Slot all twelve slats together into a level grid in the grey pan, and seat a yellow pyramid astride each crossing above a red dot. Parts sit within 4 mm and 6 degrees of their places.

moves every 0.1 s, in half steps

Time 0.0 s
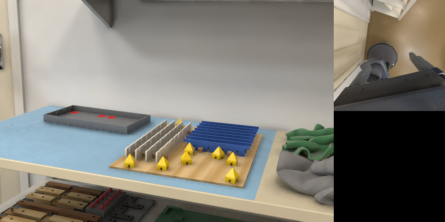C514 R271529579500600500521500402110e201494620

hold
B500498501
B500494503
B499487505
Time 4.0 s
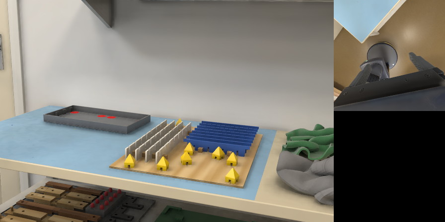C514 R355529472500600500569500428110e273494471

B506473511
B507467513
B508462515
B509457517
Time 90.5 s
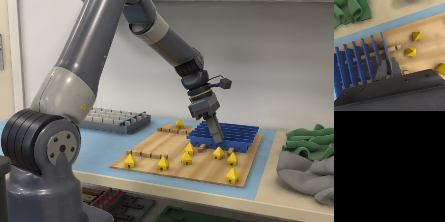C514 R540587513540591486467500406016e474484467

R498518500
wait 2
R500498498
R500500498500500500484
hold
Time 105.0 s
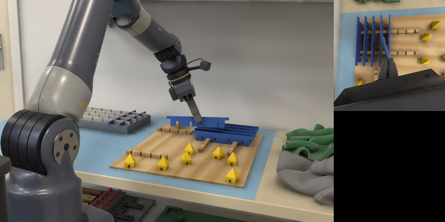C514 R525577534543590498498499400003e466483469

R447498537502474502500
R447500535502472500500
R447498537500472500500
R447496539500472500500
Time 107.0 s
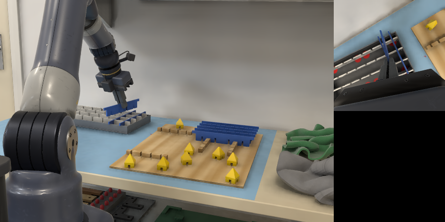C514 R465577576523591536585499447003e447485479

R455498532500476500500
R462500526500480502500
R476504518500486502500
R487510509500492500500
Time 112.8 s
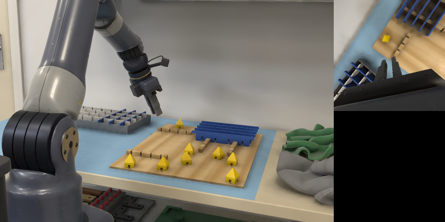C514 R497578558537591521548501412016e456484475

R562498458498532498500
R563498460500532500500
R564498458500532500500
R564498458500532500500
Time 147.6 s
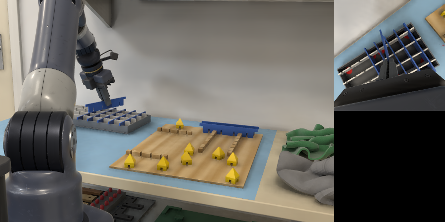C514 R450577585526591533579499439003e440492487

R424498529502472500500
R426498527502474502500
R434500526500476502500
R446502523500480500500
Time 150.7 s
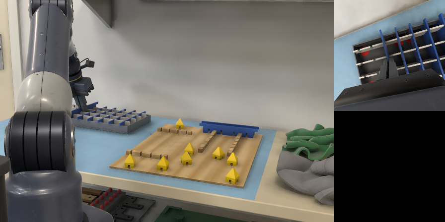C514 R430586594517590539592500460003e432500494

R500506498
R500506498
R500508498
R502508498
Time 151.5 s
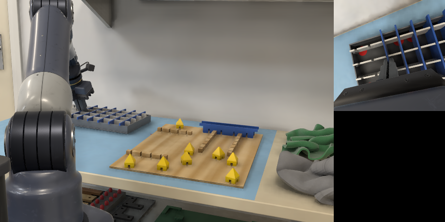C514 R430589594517591539592500460003e432501495

hold
hold
R502502498500500500514
R502502498500500500511
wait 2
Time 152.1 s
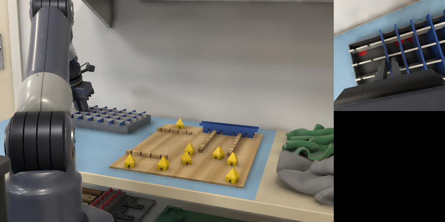C514 R430589594517591539592500460014e432501495

hold
hold
R502488498
R502478498
R502468498
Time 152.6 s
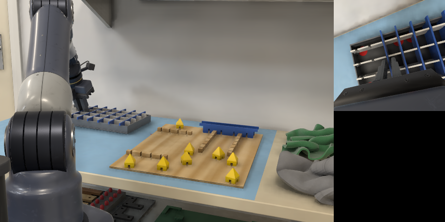C514 R430587594517591539592500460014e432500495

R502462498500500500505
R510462495500504500500
R523470490500508500500
R545482482500514500497
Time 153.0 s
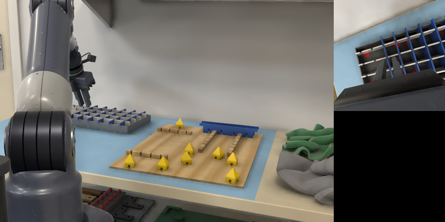C514 R432580594518591538591500458019e433498492

R562490476502522500500
R572496473500526500500
R574496471500526500500
R575496469500526500500
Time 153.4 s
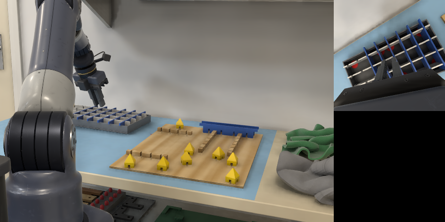C514 R445579589524591535583500444016e438494490

R575496469500528500500
R576496471500528500500
R578498471500526500500
R581500468500526500500
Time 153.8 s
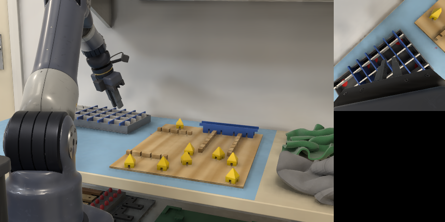C514 R464579582531591529568500427016e444492488

R581500468500528500500
R577498469500528500500
R577498469500526500500
R575498469500526498500
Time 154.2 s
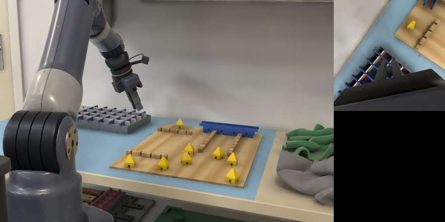C514 R479579577535591523553500415016e450492486

R575498467500528498500
R575496467500528500500
R575496467500526500500
R575496469500526500500
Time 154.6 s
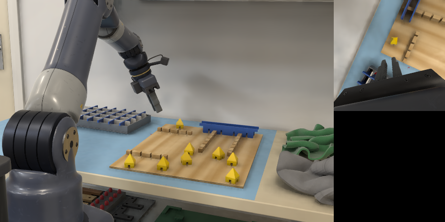C514 R498579569540591514532500405016e457492486

R578496471500526500500
R576498471500526500500
R573502469500528498500
R573502467500528498500
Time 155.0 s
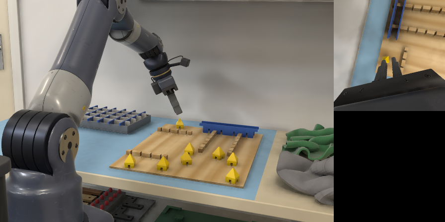C514 R515579563542591505512500401016e464494486

R573500469500526500500
R573498467500526500500
R573496467500526500500
R571496467500526500500
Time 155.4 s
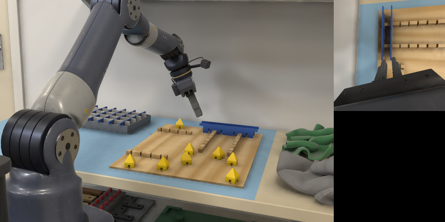C514 R531579557542591497492500400016e472498487

R572498469500528500500
R570498472500526498500
R566500474500522498500
R550504477500518500500
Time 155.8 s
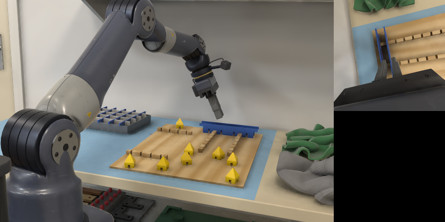C514 R547579551541591488473500404016e480504488

R535510485500514500500
R519518492
R506526495
R500528496
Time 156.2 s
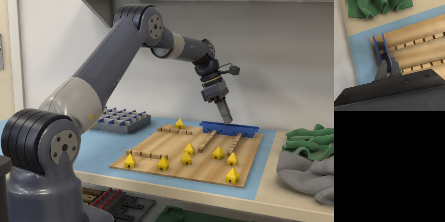C514 R552583549540591486467500406016e484508489

R500528498
R500524500
R500516500
R498508498
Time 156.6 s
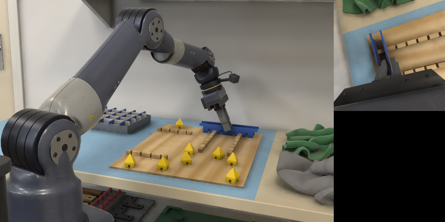C514 R552588549540591486467500406016e484510490

hold
hold
R500498498500500500484
hold
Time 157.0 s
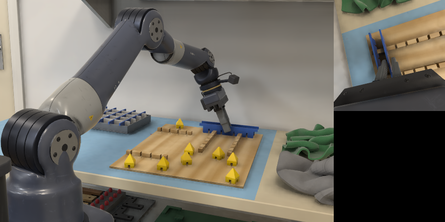C514 R552589549540591486467500406010e484510490

hold
R500498498
hold
hold
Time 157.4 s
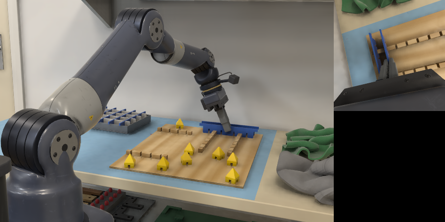C514 R552589549540591486467500406003e484510490

hold
R500488498
R500478498
R500468500
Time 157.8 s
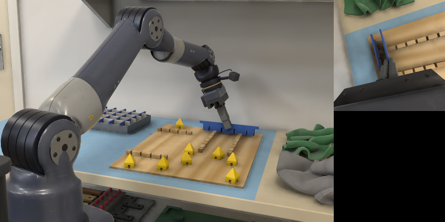C514 R552586549540591486467500406003e484509489

R498464500
R496462500
R492464501
R480472506500494500500
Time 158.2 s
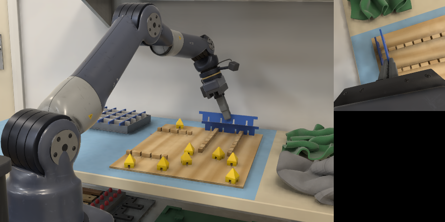C514 R551578549540591486467500405003e483507488

R465482511500488500500
R448492519500482500500
R436494524500478500500
R428498529500476500500
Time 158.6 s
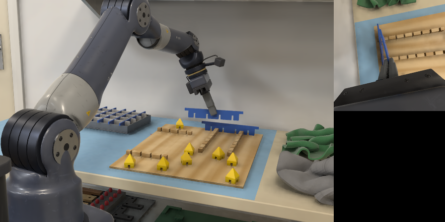C514 R538576554542591492482500402003e476501487

R426500529502476500500
R424500529500474500500
R424500529500474502500
R424500527500476502500
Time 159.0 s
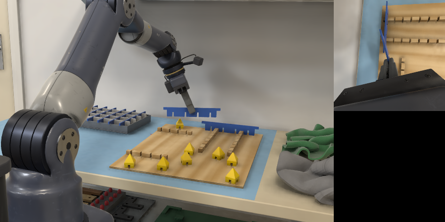C514 R522577561542591500501500400003e468496487

R424500527500476500500
R426498527500476500500
R426498527500474500500
R424498527502474500500
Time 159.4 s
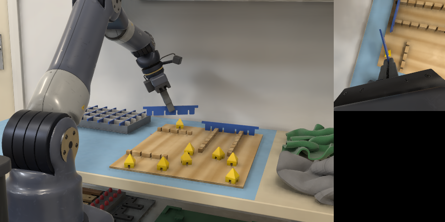C514 R505577567542590508520499402003e460494487

R422498527502476502500
R426500525500476502500
R428500525500474500500
R426500525500476500500
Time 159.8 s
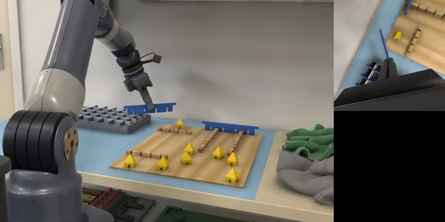C514 R488577573539590516539500408003e453492486

R424500525500476500500
R424498527500474500500
R424496529500474502500
R426498529500476502500
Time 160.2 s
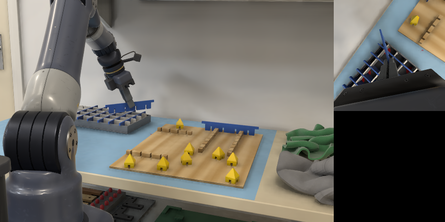C514 R471577580535591523555499417003e447492487

R426498529500476500500
R426498527502474500500
R424496525502474500500
R424496523500476500500
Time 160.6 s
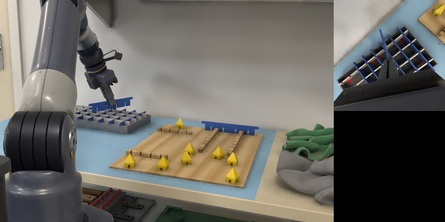C514 R454577586531590530570499429003e440494489

R424496523500476502500
R424496525500476502500
R424498527500474500500
R424498527500474500500
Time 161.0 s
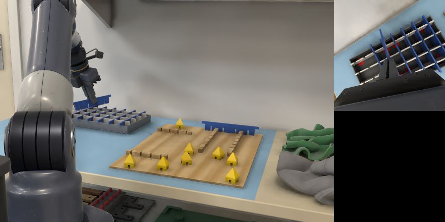C514 R437577592524591535583499444003e434497492

R428496527500476500500
R434498522500478500500
R441500517502480502500
R459504512502486502500
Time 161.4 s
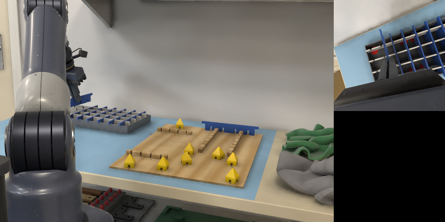C514 R423577597518591538591500458003e429501494

R477508508500492500500
R488512503
R496514498
hold
